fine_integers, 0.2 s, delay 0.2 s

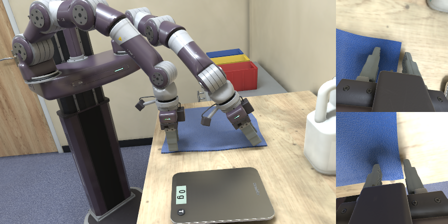R 518 0 928, 0 1 -100, 68 -73 -1, 45. L 697 167 931, 36 34 -87, 69 -72 0, 46. Camera 1069 -445 1359, -71 57 -42, 67 73 -14
51839,46,92825,-29151,-11484,-24,4498,69662,16693,93099,-26568,-10645,-7105,4579

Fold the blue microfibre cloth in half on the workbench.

52131,502,90988,-29177,-11511,-108,4201,69548,17116,91294,-26561,-10690,-7227,4304
